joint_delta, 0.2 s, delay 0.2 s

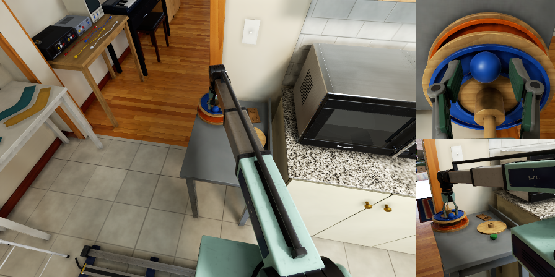R joints -19 85 187 194 0 -85 19, 841 276 98, 0 0 -100, 0 100 0, 56. Torso joints 693. Camera 28 182 895, 59 10 -80, 17 -99 0

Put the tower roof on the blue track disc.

R511527485485500473488509
